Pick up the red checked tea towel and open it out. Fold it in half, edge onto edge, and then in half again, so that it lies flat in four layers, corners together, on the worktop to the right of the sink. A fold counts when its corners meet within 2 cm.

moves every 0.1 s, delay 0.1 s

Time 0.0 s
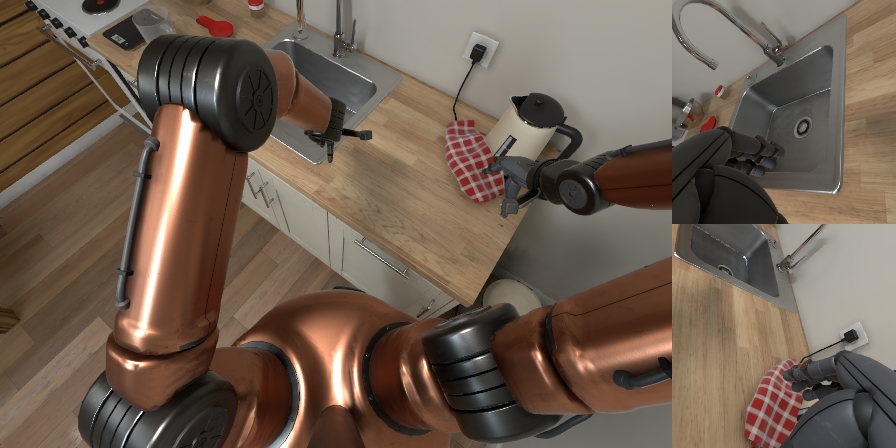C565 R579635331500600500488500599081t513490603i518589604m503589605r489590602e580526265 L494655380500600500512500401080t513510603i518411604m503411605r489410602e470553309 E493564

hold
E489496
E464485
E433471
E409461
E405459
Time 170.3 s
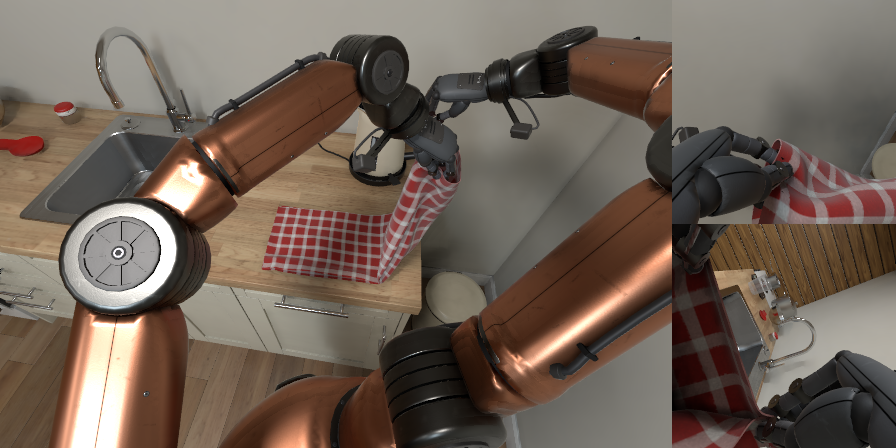C553 R544588380474590535407467515000t513530605i518540605m503539606r489539603e572536290 L535589345505594533402498520000t518440596i517433606m504465604r489454602e455562288 E464552

R463509505499500497500 L463510507498505498500
R465512505499500497500 L465512506498505498500m501507495
R466518505500500496500 L466516505499505497500
R467523504500500496500 L466521504499504496500
R470526503500500497500e497506515 L468524504499503496500
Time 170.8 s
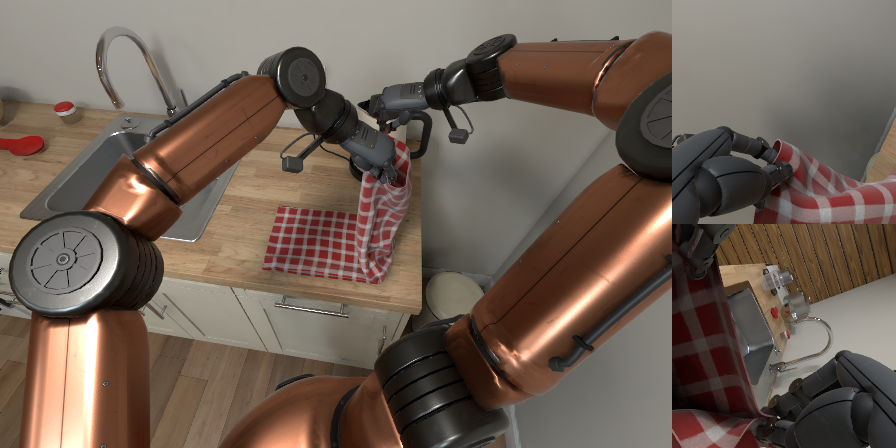C553 R524595383480592534405474516000t513530605i518540605m503539606r489539603e568535295 L515596349513595530405504530000t518440596i517433606m504467602r489454602e440568289 E464552

R473527503500500497500 L470526504500503497500
R473527504500500496500 L472528504500502497500e476524499
R472527504500500496500 L473530505499502497500
R471528504500500497500 L473531504499502497500
R473527503500500497500 L475529503500502497500
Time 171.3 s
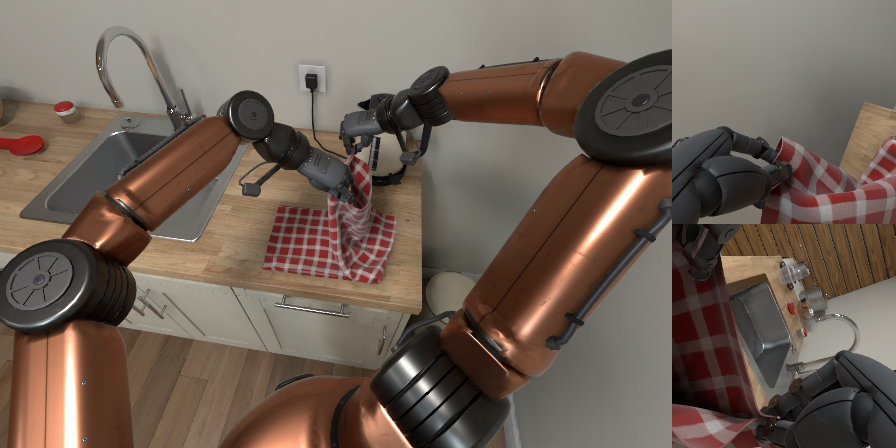C553 R506611385487593533403481516000t513530605i518540605m503539606r489539603e567540305 L498612352522594527407511535000t518440596i517433606m504468602r489454602e426580289 E464552

R484517501 L485517501
R495505500500500499500 L495505500
hold
hold
hold
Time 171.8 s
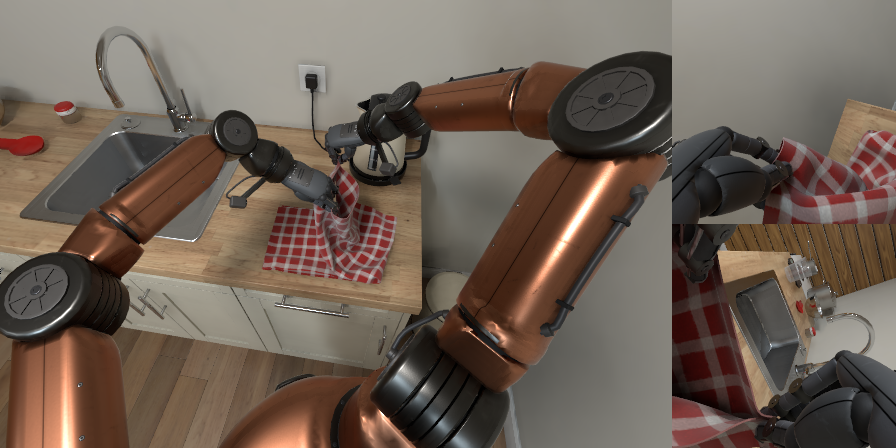C553 R500617386489594533403483516000t513530605i518540605m503539606r489539603e565544311 L492619353524593527408513536000t518440596i517433606m504468601r489454602e421586288 E464552

hold
hold
R501499501 L500499499
hold
R500500500
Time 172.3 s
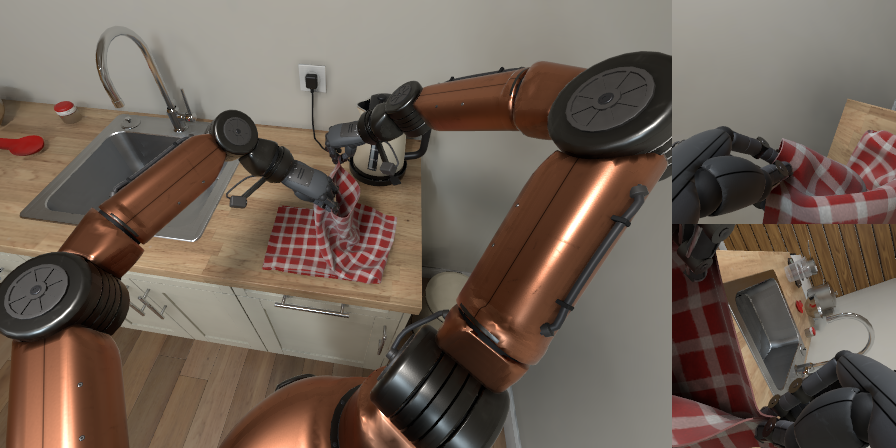C553 R500617387489594533403483516000t513530605i518540605m503539606r489539603e565544311 L492619353524593527408513536000t518440596i517433606m504468601r489454602e421586288 E464552

Lm501505497
hold
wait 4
R498502500 L498502499500500499500
R488513502500500498500 L488513501500500498500
R477524504499500496500 L477525503499500497500
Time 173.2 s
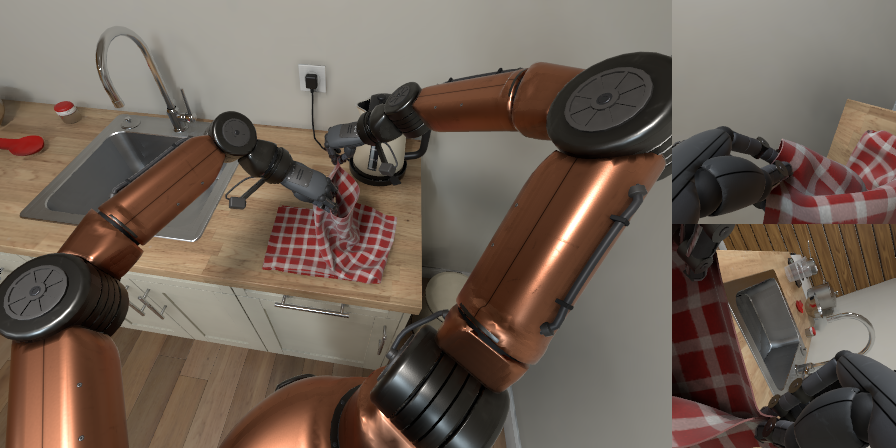C553 R500618386489594533403483516000t513530605i518540605m503539606r489539603e565544311 L492619353524593527408513536000t518440596i517433606m504468601r489454602e421586288 E464552

R471530504499500496500e486514525 L471531504499500496500
R472531503500500496500e486516524 L470532504500499495500
R475531502500500496500e482515523 L472533504500498495500
R476530502500500496500e480514521 L473532503500497496500
R480526502500500497500e482513518 L477527502500497497500
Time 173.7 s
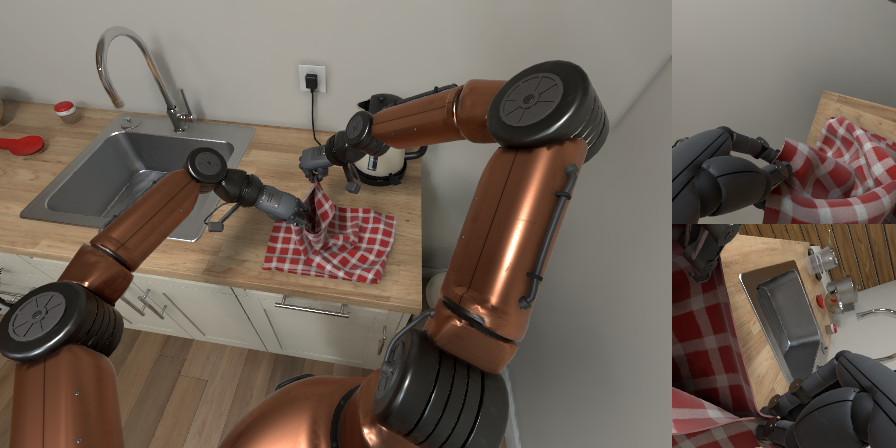C553 R485636388496595531402491516000t513530605i518540605m503539606r489539603e557552324 L477637356532591527409522534000t518440596i517433606m504469601r489454602e414599285 E464552

R484521502500500498500e485512514 L482522501500497497500
R486518502e490514513 L485519500500498498500
R486519503500500498500e494519514 L485519500500497498500
R485521503e496524515 L484520500500496497500
R485522502e497526514 L483522501500495497500
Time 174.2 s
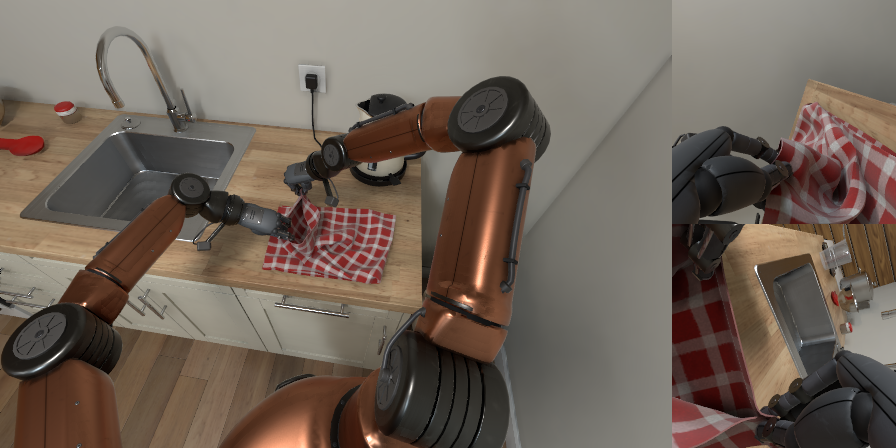C553 R477646390500595531401494516000t513530605i518540605m503539606r489539603e550560333 L468648357535589528408526530000t518440596i517433606m504468602r489454602e409608282 E464552

R484521503500501499500e497528514 L482522501499494497500
R483521504e495531514 L482522499499493497500
R483522505501500499500e494533513 L482522499499493497500
R485520504501500498500e495530510 L483520499499494497500
R493512503 L490511499500496498500
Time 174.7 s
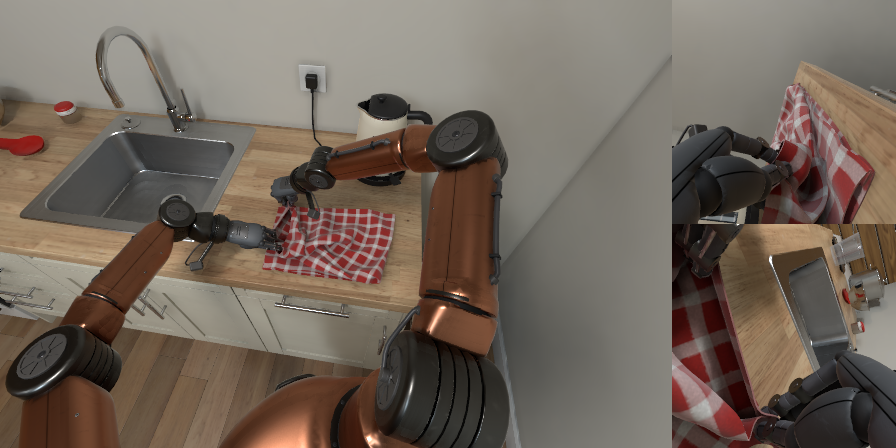C553 R466660391501595530401496516000t513530605i518540605m503539606r489539603e548576340 L458662357537587531407533518000t518440596i517433606m504467603r489454602e406617277 E464552

L497503499500498499500
hold
hold
L499499499
hold
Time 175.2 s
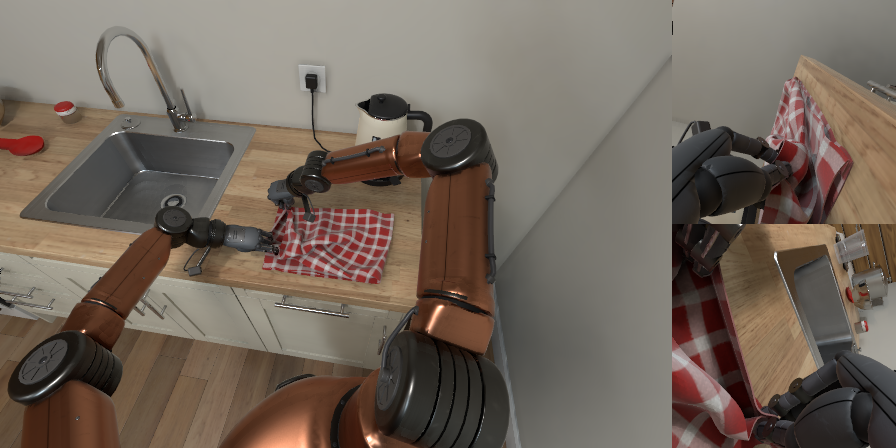C553 R465662391502595530401497516000t513530605i518541605m503539606r489539603e546581342 L456664358537587532407534516000t518440596i517433606m504466603r489454602e406620276 E464552

L500498498t500487489i500516497m501505496r500499501
L500496499t497507502i500510499m500492501r500492501
L499495499t495533509i500504500m499478504r500483501
L499493499t495542509i501501500m499472502r500482500
L497488499498497501500t496541506i501498500m500476500r500487499
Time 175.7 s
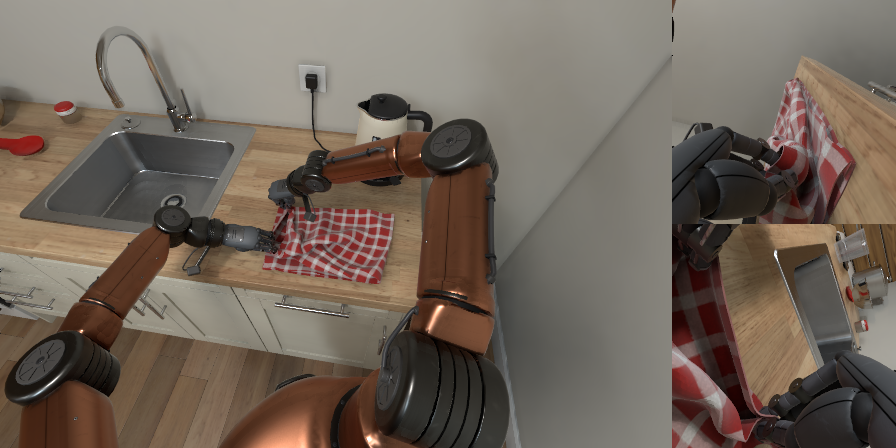C553 R465662392502595531401497517000t513530605i518540605m503539606r489539603e547581342 L456663357537587532407534516000t516455601i517437605m503453606r489443603e405619276 E464552

R500499499 L494479498493490504500t498526501m501485499
L493476496489485505500t499511500m501494500
L496479494489481503500m500499500e481477487
L501484493490479501500
L503489494491477499500t500499500
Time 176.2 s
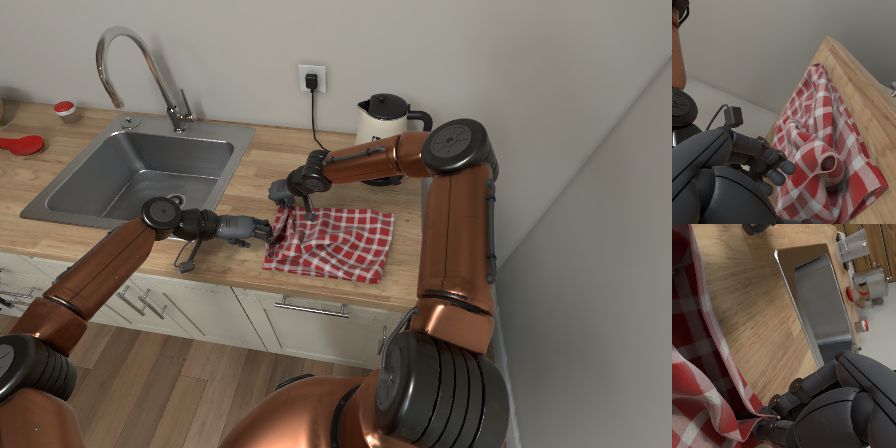C553 R465662392502595531401497516000t513530605i518540605m503539606r489539603e547581342 L453653355525593526405529487041t513488605i518434606m503434605r489434602e398609272 E464552

L505491495492476498500
L505492495492476497500
L505492494491476497500
L505493494491476497500
L504494495494480498500
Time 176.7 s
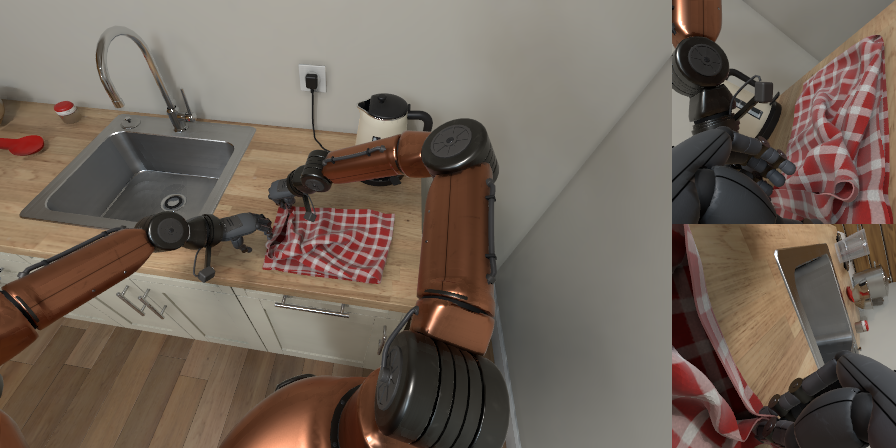C553 R465662392502595531401497516000t513530605i518540605m503539606r489539603e547581342 L455649352518597519423526442040t513487605i518434606m503434605r489434602e392591266 E464552

L502496497497490499500
hold
hold
hold
hold
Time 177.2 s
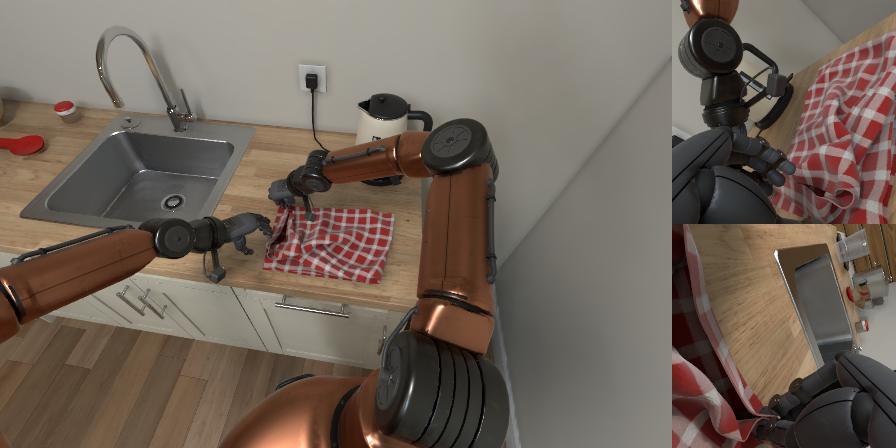C553 R465662392502595531401497516000t513530605i518540605m503539606r489539603e547581342 L456648351517597518432524431040t513487605i518434606m503434605r489434602e395579266 E464552

L501503497504509499500t500496500i500504500m500504500r500504500
L501506495509519498500t500489498i500506499m500503499
R499500500 L499508495510522498500t500497500i500503500m500503500
L499508496510522498500t501487497i500508498m500504499
L501507496510522498500t500503500i500499500m500501500
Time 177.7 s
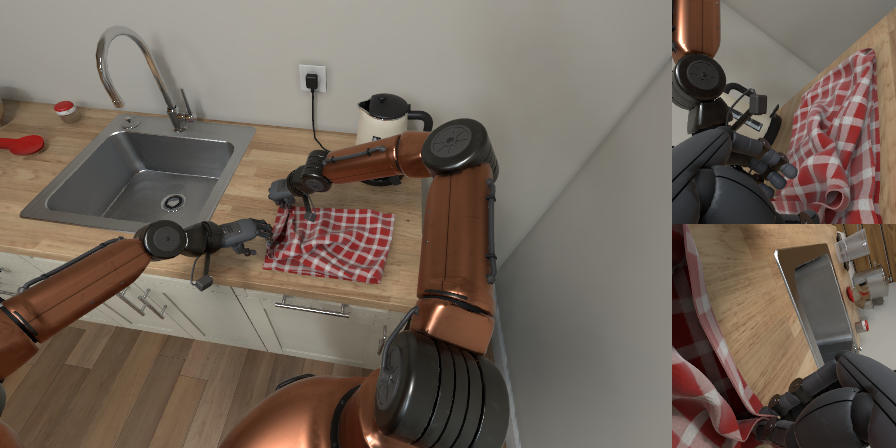C553 R466662392503595531401497516000t513530605i518540605m503539606r489539603e547581342 L456650350523595523419532451030t513480604i518439605m503437605r489437602e390596263 E464552

L501507495510522498500
L500508495511522498500i500496501m500499501
L501508495510522498500
L502508495509520498500
L502508496508518498500
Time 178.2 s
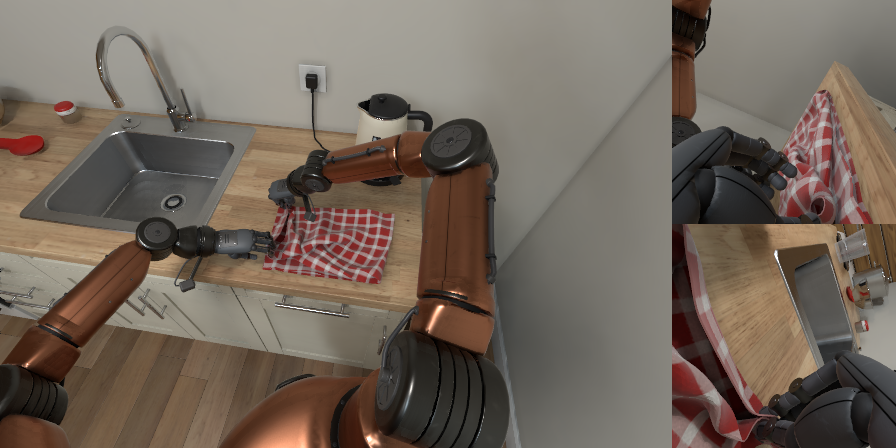C553 R465662392502595531401497516000t513530605i518540605m503539606r489539603e547581342 L457654347540588528409541499032t513483604i518438605m503438605r489438602e393617264 E464552

L503508499505511499500
L505509502502504500500
L506510503
L505510503
L505511503
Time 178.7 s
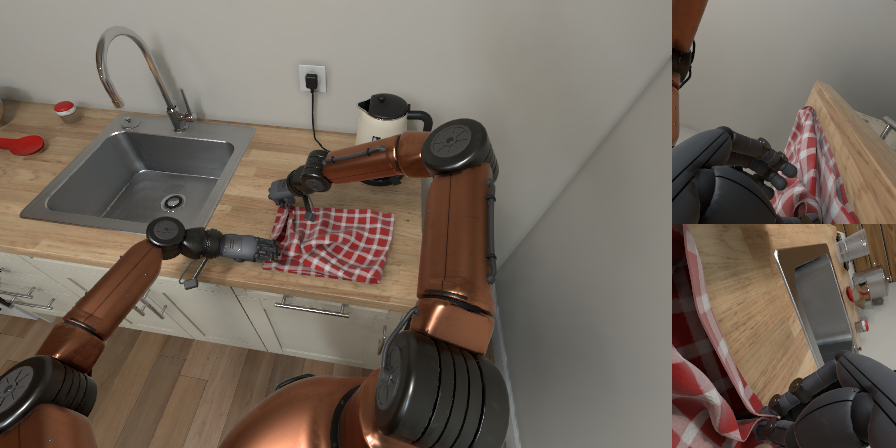C553 R465662392502595531401497516000t513530605i518540605m503539606r489539603e547581342 L459659347545585528411542515032t513483604i518438605m503438605r489438602e398622268 E464552

L505511503
hold
L501501500
hold
hold
L501500502t500496501i500505500m500505500r500505500
